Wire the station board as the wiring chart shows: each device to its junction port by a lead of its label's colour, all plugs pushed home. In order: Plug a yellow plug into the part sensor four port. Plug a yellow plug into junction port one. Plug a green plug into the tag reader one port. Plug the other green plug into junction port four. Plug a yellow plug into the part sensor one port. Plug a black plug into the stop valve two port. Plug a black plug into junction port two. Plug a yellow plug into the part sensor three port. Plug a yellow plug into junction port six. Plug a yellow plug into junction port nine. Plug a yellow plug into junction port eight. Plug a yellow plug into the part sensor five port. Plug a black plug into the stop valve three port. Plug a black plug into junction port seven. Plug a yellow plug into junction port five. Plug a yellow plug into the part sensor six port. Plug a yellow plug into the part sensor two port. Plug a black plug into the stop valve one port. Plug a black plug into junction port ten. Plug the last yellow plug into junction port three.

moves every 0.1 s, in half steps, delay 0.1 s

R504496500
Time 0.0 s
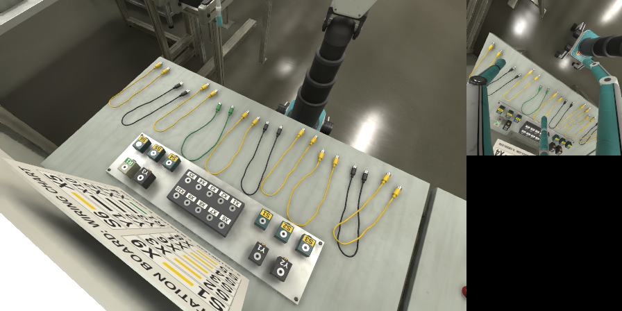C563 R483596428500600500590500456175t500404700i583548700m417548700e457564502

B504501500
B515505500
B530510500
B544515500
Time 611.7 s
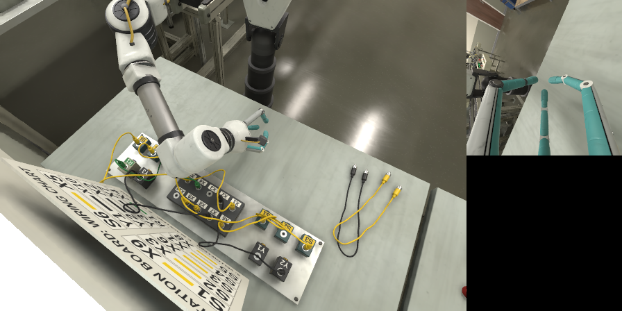C563 R516644349552562559460579453026t500478699i516508699m485509700e435585383

B500535499
B500545499
B500553499
B500559500
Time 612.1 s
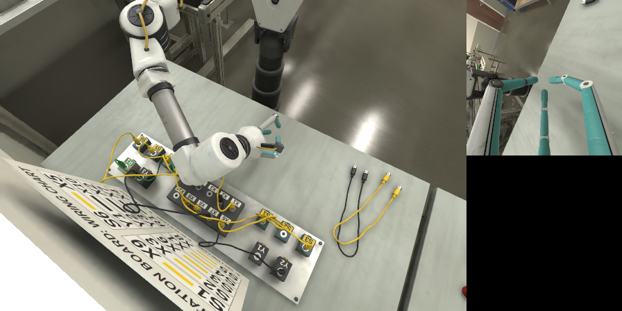C563 R527644343552562559460579453026t500478699i516508699m485509700e449585377

B500564499
B500569499
B500571499
B500573500
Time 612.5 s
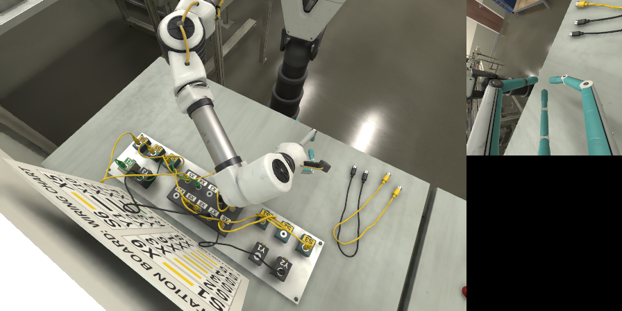C563 R551645331552562559459579454026t500478699i516508699m485509700e471585365

B500572500
B500571499
B500567499
B500562499
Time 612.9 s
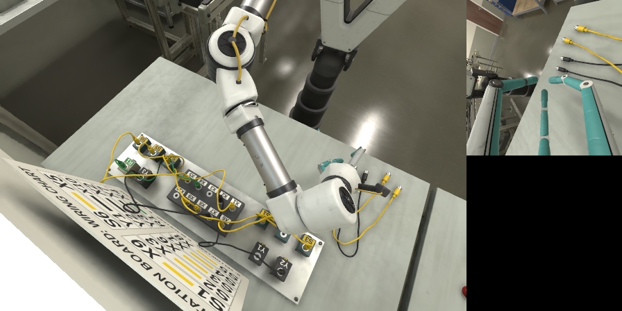C563 R577645318552562559459579454026t500478699i516508699m485509700e497585353

B500555500
B500547500
B500539500
B500529499
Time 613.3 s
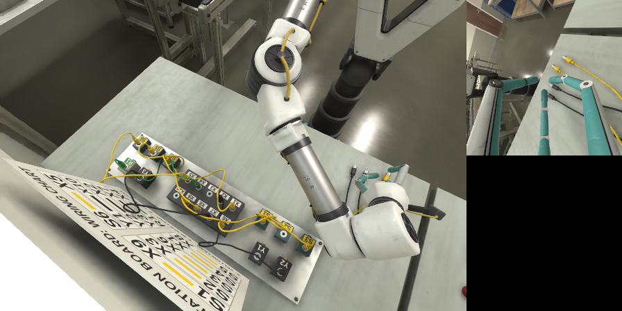C563 R598645307552562559459579454026t500478699i516508699m485509700e517585343

B500519499
B500509500
hold
hold
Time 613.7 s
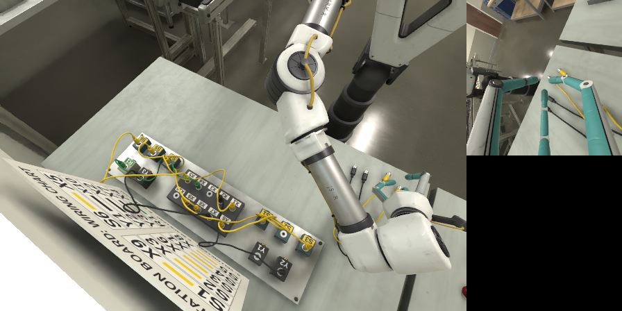C563 R606645303552562559459579454026t500478699i516508699m485509700e524585339

hold
hold
hold
hold
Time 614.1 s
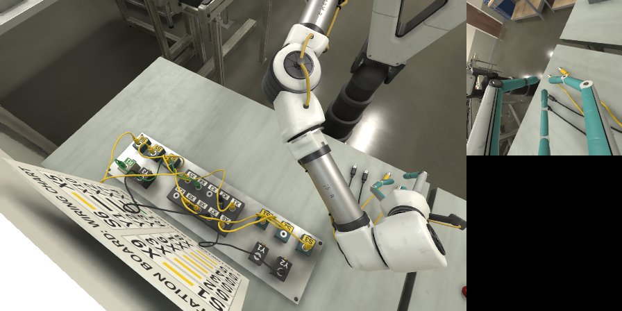C563 R605644304552562559459579454026t500478699i516508699m485509700e525585339

hold
R504498500
hold
hold
R506506503
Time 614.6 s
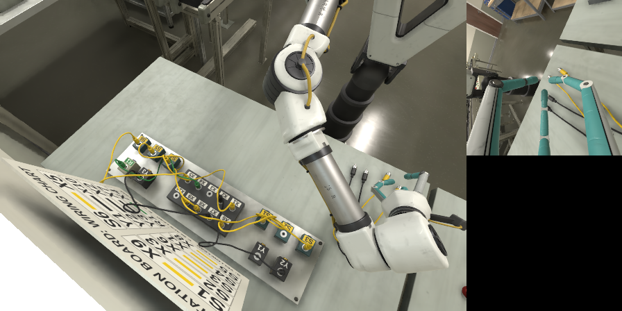C563 R605644303552562559459579454026t500478699i516508699m485509700e525585339

R509516507
R513532511
R516546516
R518554518
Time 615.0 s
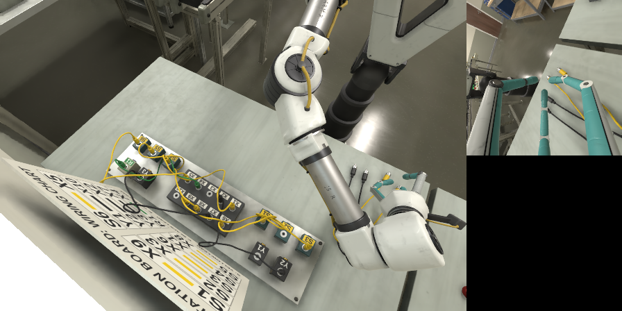C563 R606648305552562559459579454026t500478699i516508699m485509700e525586339

R520558518
R518550516500498500500
R517544512
R513532509
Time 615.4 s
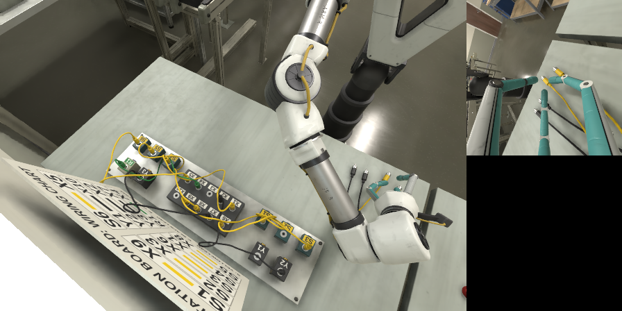C563 R609658307552562559460579454026t500478699i516508699m485509700e527593340

R509522507
R506512505
R504506504
R504502502
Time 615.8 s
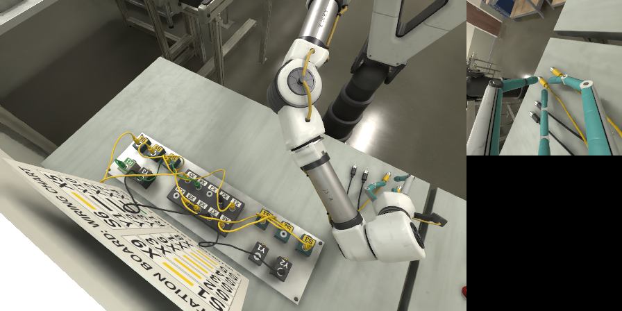C563 R610661308552562559460579453026t500478699i516508699m485509700e528594340

hold
hold
R504510517500502500500
R505520531500504500500
R504528537
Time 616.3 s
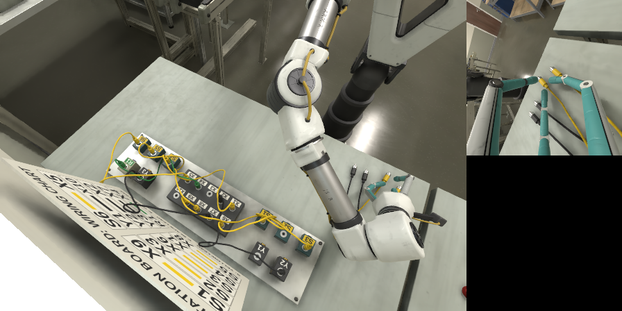C563 R610662309552562559460579453026t500478699i516508699m485509700e528595340

R503524528
R502520516
R503514506
R502510502
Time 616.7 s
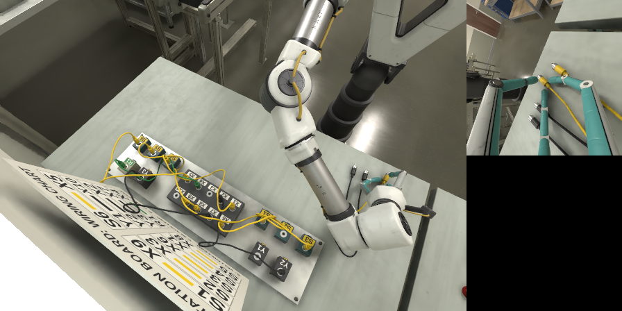C563 R611666314553562559459579454026t500478699i516508699m485509700e524597343

hold
R502504500i499502500
Ri498504501m499505500
Ri498506502m498507501
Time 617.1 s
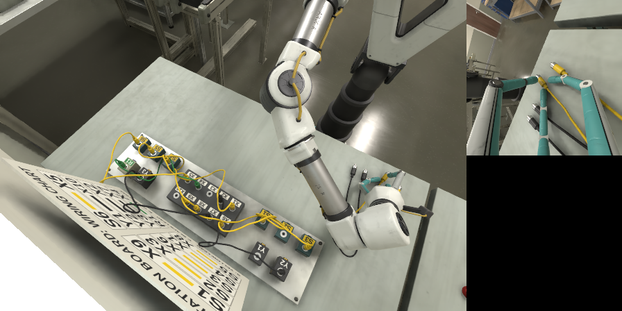C563 R611667314553561559459579454024t500478699i516507699m485506699e525598343

Rm498509501
Ri499507501m497509502
Ri501508501
hold
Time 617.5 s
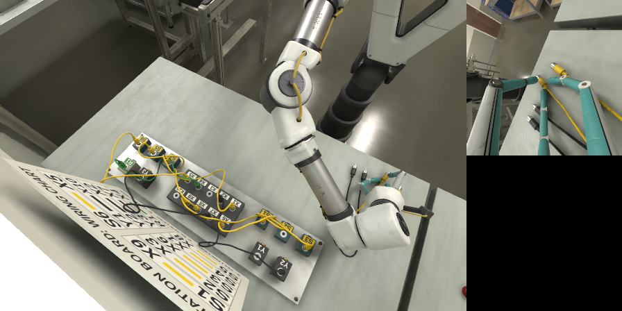C563 R611667314553561559459579454024t500478699i514507700m484508699e525598343

hold
R498500502
R496496502
R494496501
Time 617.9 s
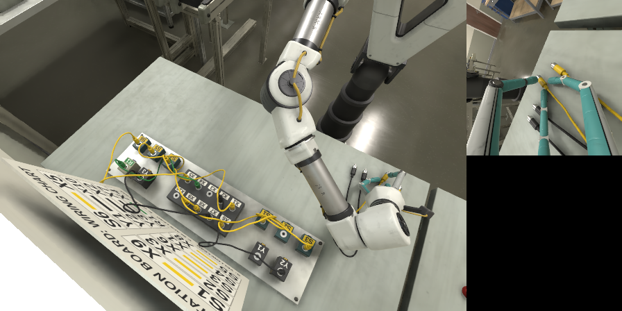C563 R611667314553561559459579454024t500478699i514508700m485508699e525598343

R494498501
R496502502i501498499
R498504502i502496499m498504501
Ri502495499m499503501
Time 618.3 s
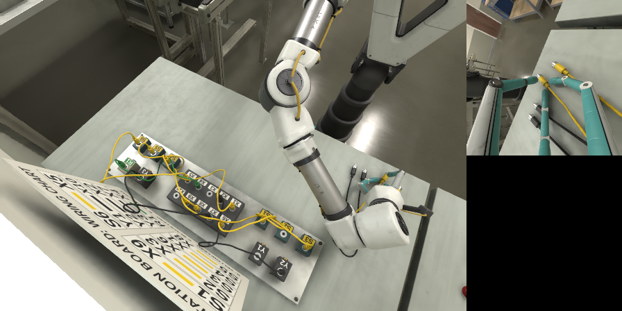C563 R610667314553561559459579454026t500478699i515511700m485511700e524598343

Ri500499500m499503501
R502498500i499502500m499503501
Rm499503501
Rm499502501
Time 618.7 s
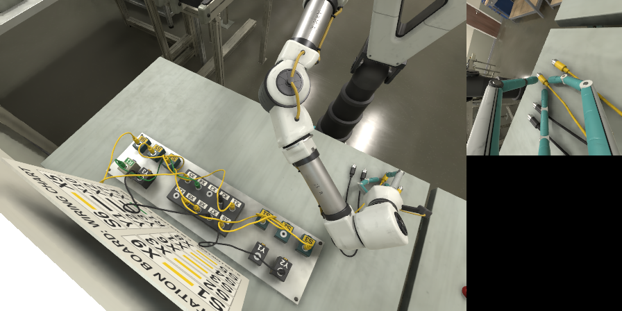C563 R609667314553561559459579454025t500478699i516508699m486509699e524598343

hold
hold
Rm500501500
hold
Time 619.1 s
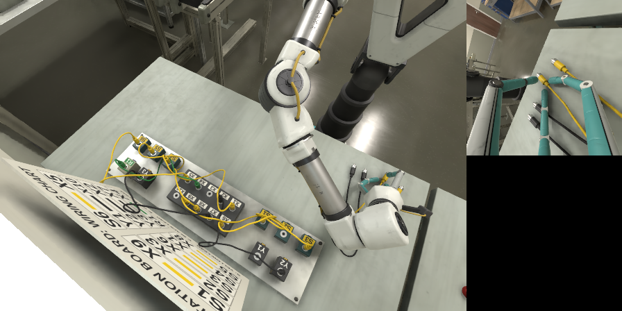C563 R610667314553561559459579454025t500478699i515509699m485510700e524598343

hold
hold
hold
hold
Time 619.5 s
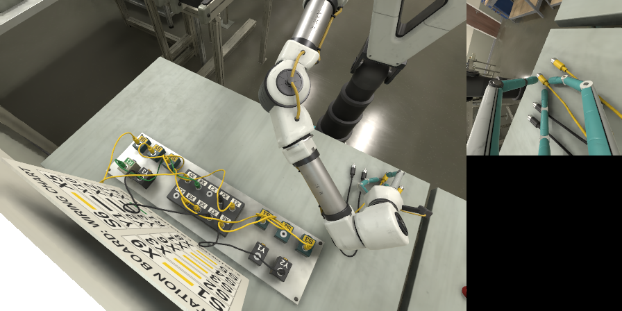C563 R609667314553562559459579454025t500478699i515509699m485509700e524598343

hold
hold
hold
hold
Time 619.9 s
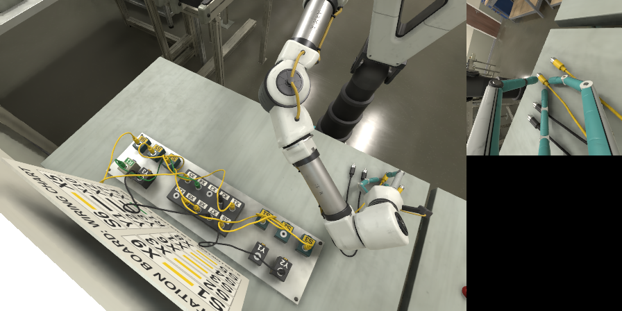C563 R609667314553562559459579454025t500478699i515509699m485510700e524598343

hold
hold
hold
hold
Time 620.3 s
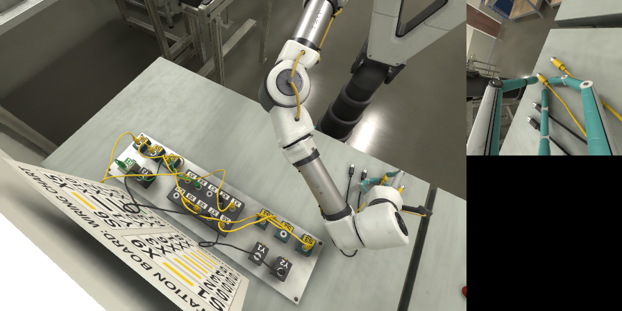C563 R609667314553562559459579454025t500478699i515509699m485510700e524598343

hold
hold
hold
hold
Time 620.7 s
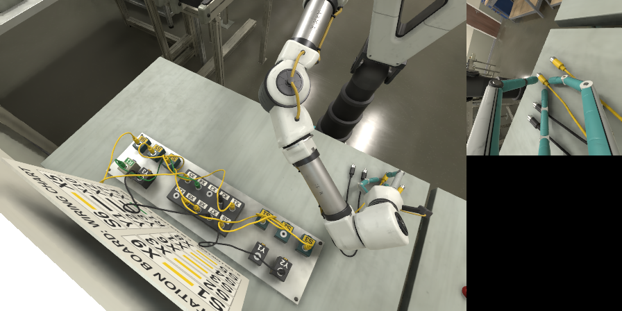C563 R609667314553562559459579454025t500478699i515509699m485510700e524598343

hold
hold
hold
hold
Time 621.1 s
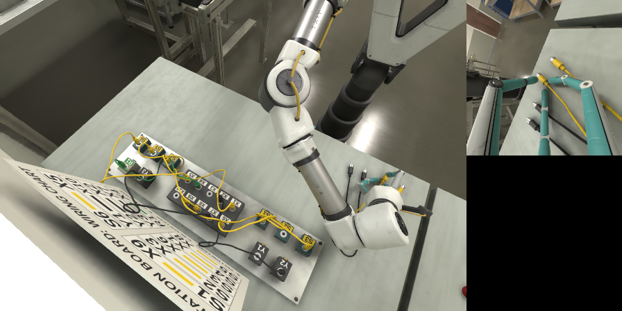C563 R609667314553562559459579454025t500478699i515509699m485510700e524598343

hold
hold
hold
hold
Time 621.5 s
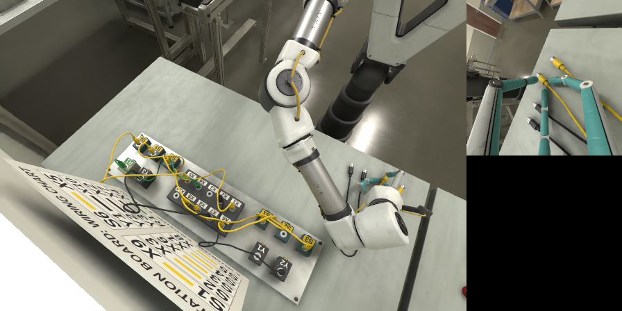C563 R609667314553562559459579454025t500478699i515509699m485510700e524598343

hold
hold
hold
R506500505
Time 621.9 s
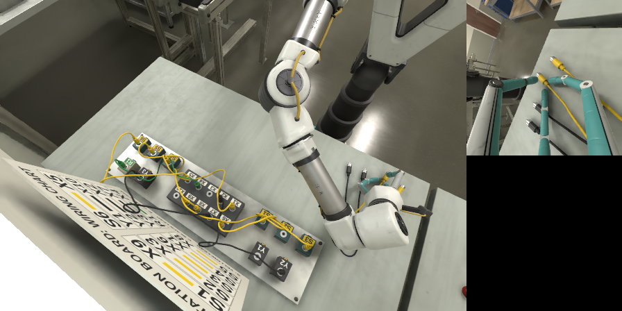C563 R609667314553562559459579454025t500478699i515509699m485510700e524598343

R508500505
hold
R506500503
hold
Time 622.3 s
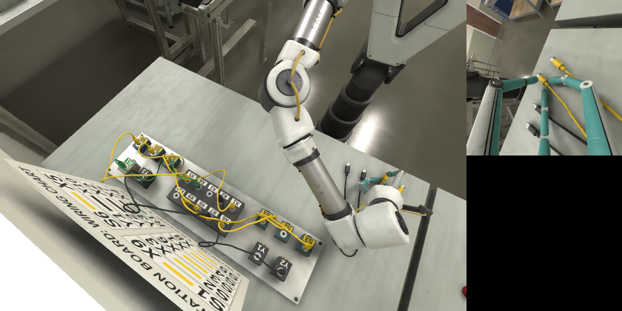C563 R610667314553562559459579454025t500478699i515509699m486509699e524598343

hold
hold
hold
hold
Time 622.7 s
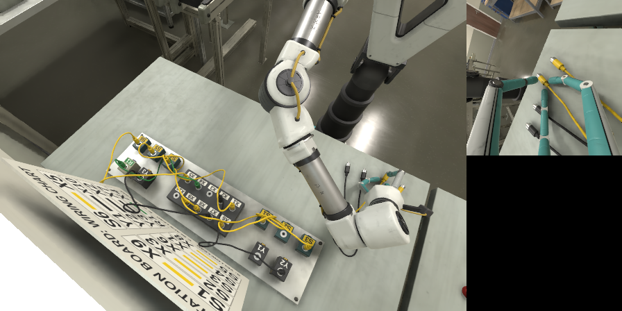C563 R610667314553562559459579454025t500478699i515509699m486509699e524598343

hold
hold
hold
hold
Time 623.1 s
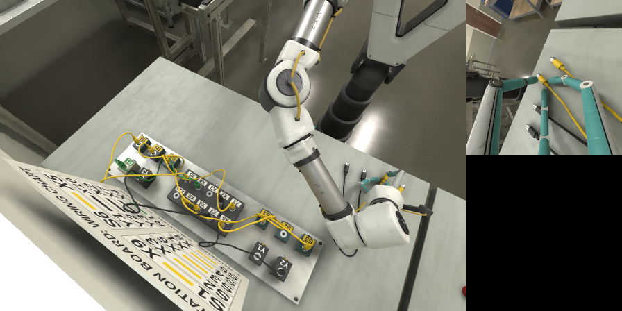C563 R610667314553562559459579454025t500478699i515509699m486509699e524598343

hold
hold
hold
hold
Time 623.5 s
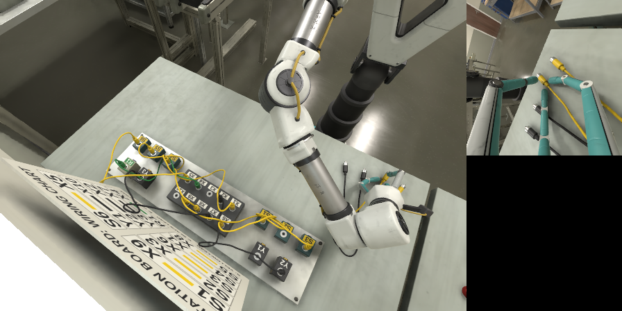C563 R610667314553562559459579454025t500478699i515509699m486509699e524598343

hold
hold
hold
hold
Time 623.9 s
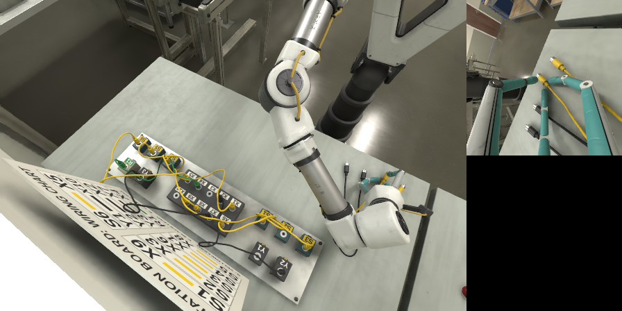C563 R610667314553562559459579454025t500478699i515509699m486509699e524598343

hold
hold
Ri497498501m503498501
Rm503497501
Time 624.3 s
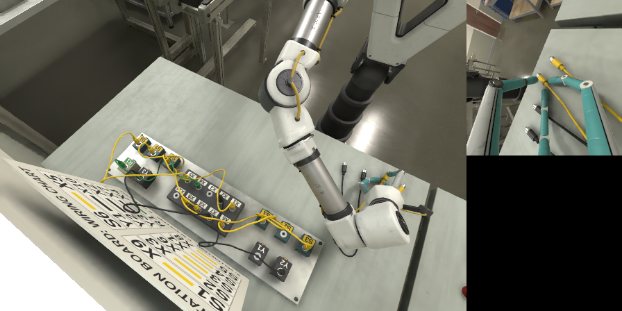C563 R610667314553562559459579454025t500478699i515509699m486509699e524598343

Ri497498501m502497501
Ri495498500m504497500
R502498500i495498499m505498499
Ri496498499m504499499
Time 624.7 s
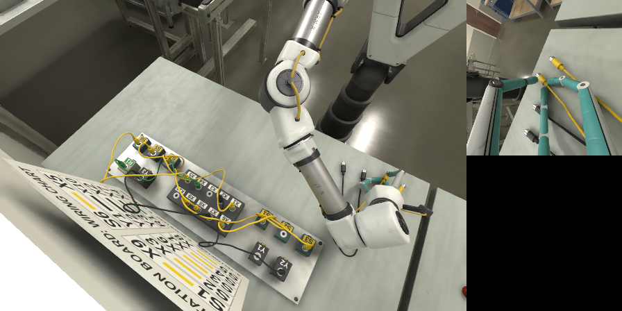C563 R610667314553562559459579454019t500478699i511506700m489506700e524598343

hold
Ri496497499m504499499
Ri494497499m505499498
Rm506499498
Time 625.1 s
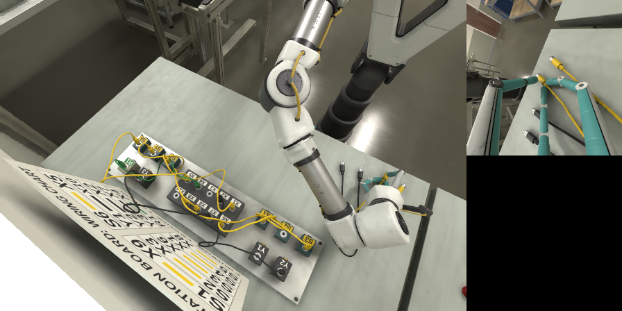C563 R610667314553562559459579454015t500478699i509505700m491504700e524598343

Ri494499498m507499497
Ri493500498m507500498
hold
hold
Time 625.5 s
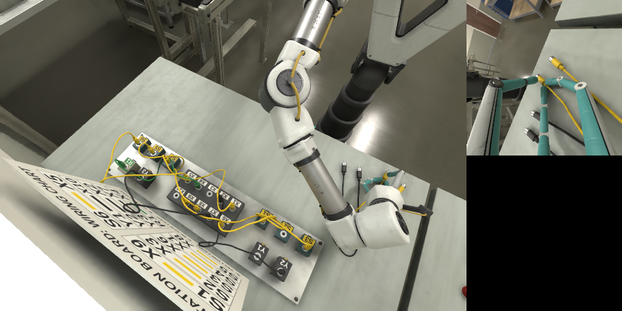C563 R610667314553562559459579454014t500478699i509504700m492504699e524598343

hold
Ri499500499m502499500
Ri495498499m504498500
Ri493498498
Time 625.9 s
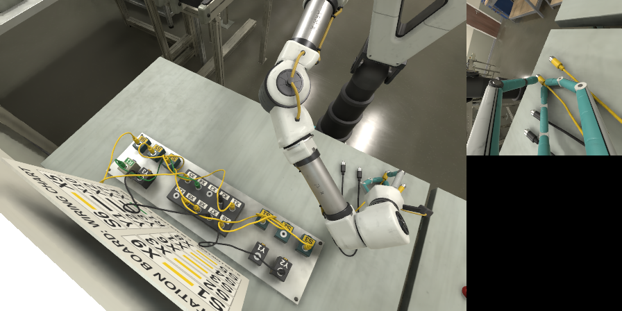C563 R610667314553562559459579454015t500478699i509504700m492504700e524598343

Rm506499499
Ri492499498m508499498
Ri491499497m510499497
Rm510500497
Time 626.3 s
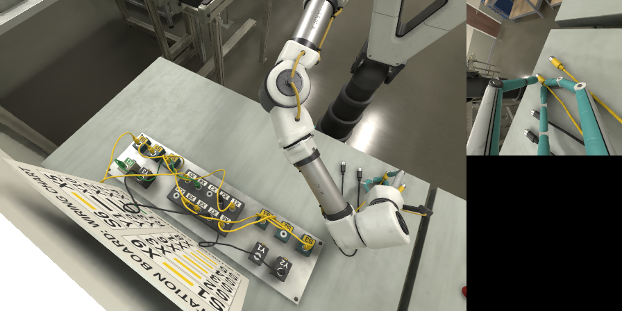C563 R610667314553562559459579454014t500478699i508504700m491504701e524598343

hold
hold
hold
hold
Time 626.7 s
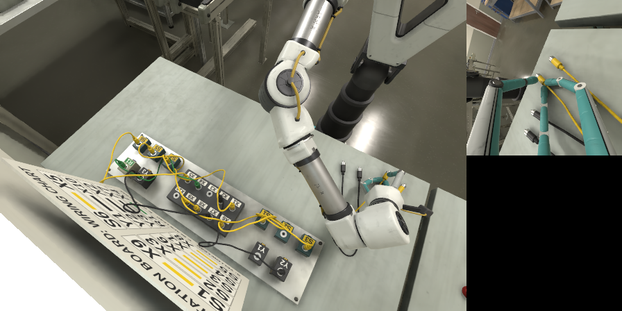C563 R610667314553562559459579454013t500478699i507504700m492504701e524598343

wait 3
R498486498
R493470493496500502500
R487446491487498509500
R481430490476496518500
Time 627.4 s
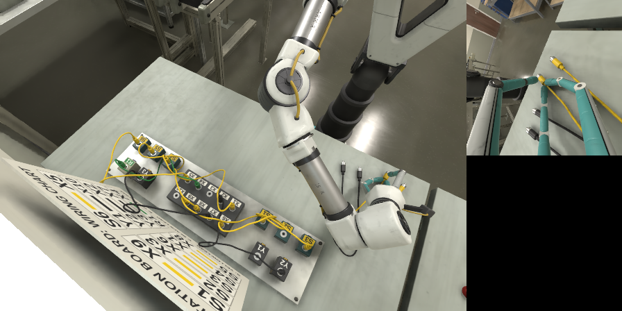C563 R609664313553562558459578453013t500478699i507504700m492505701e523597343

R475422487468496523500
R471420485465494525500
R462426482465494525500
R456432481467494525500
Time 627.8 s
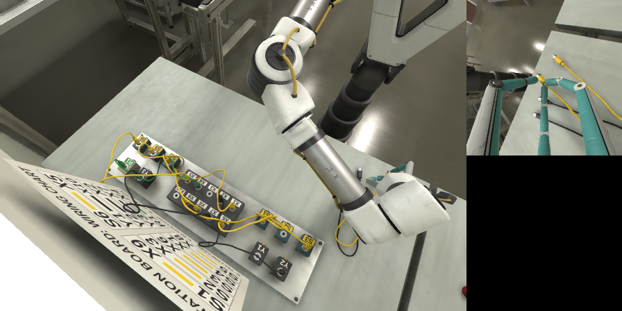C563 R604653310542578546451563439013t500478699i507503700m492505701e516583343

R447440483467496525500e466406515
R444446482465496525500
R439452484465494525500
R437458484465494527500
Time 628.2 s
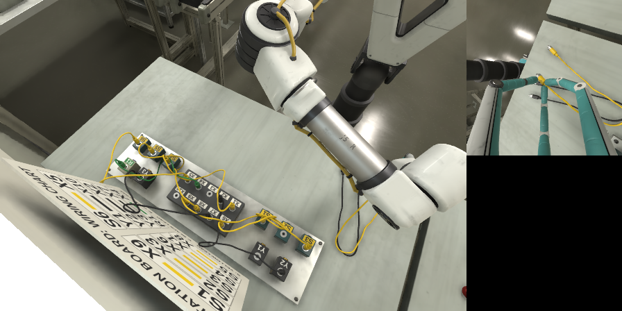C563 R594644306529591530445541427013t500478699i507503700m492505701e511567345

R437462484465494527500
R436466481465496527500
R436472481465494525500
R434476479465494525500
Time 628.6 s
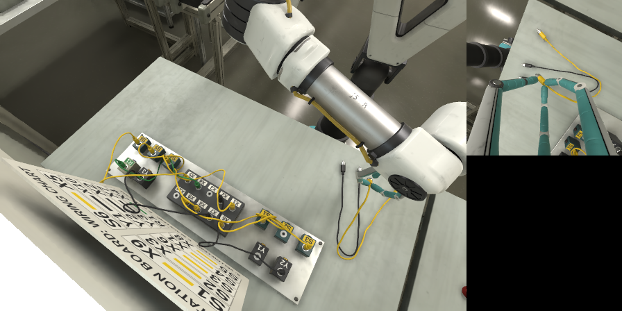C563 R581639301514598511443517419013t500478699i507503700m492505701e505555350

R434482479467494525500
R434484477465496527500
R434490477465496527500
R434490475465496527500
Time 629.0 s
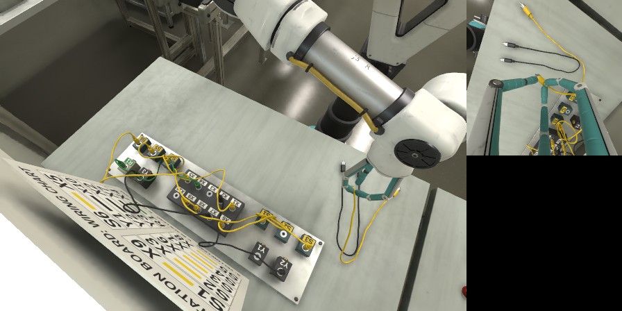C563 R569636296500600491445492417013t500478699i507503700m492505701e501546356

R432494473465494525500e483466532
R432496473465494525500
R432502473465494525500
R430508473465496527500i501500501m499498500
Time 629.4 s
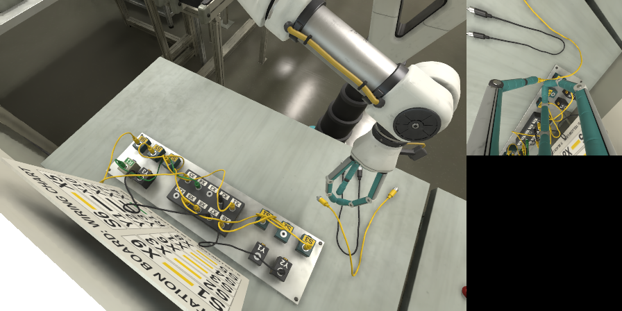C563 R556635290486595471451468419010t500478699i504503699m495505700e498540361

R506498503502500500500
R529494511513502491500
hold
hold
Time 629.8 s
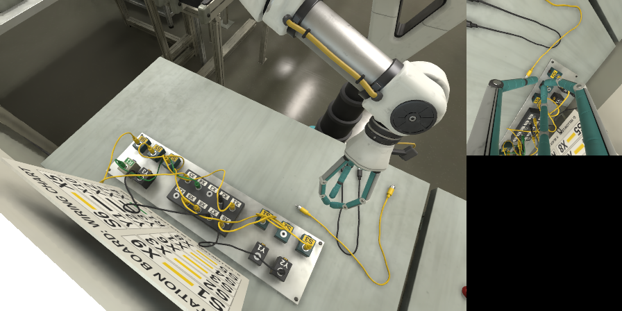C563 R554635289484593468452464420011t500478699i506503700m494503700e497539362

hold
hold
hold
hold
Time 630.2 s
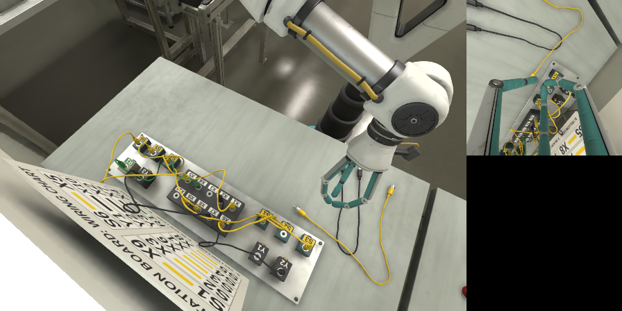C563 R554635289485594469451465420011t500478699i506503700m494503700e498539362

hold
hold
hold
hold
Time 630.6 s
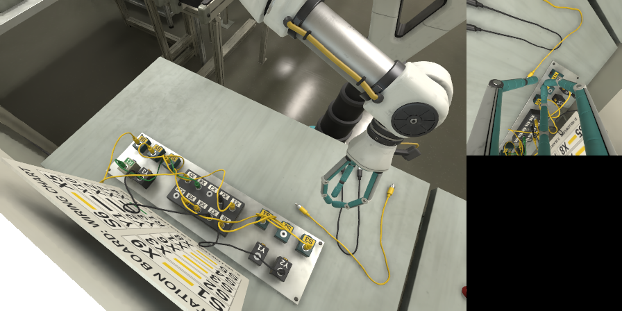C563 R554635289485594469451465420011t500478699i506503700m494503700e498539362

hold
hold
hold
hold
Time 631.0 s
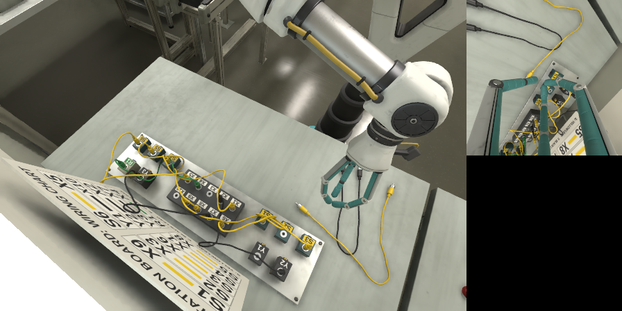C563 R554635289485594469451465420011t500478699i506503700m494503700e498539362

hold
hold
hold
hold
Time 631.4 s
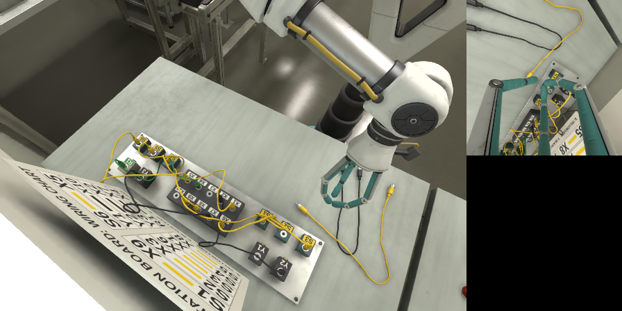C563 R554635289485594469451465420011t500478699i506503700m494503700e498539362

hold
hold
hold
hold
